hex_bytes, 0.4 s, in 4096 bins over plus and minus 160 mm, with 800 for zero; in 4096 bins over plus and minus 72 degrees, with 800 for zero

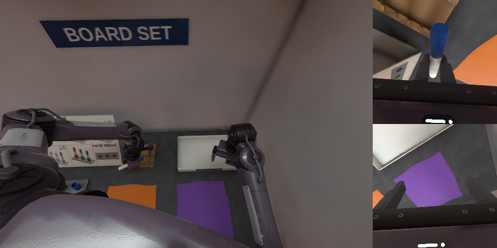R 170 608 272, 0 100 0, 93 0 -37, 110. L -292 773 342, -35 94 4, 37 17 -91, 17. Base. Camera 1650, 0 79 62, 100 0 0

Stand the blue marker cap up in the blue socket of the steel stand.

7FE8067FF80080080000040785E89B87297843FFFF800800800
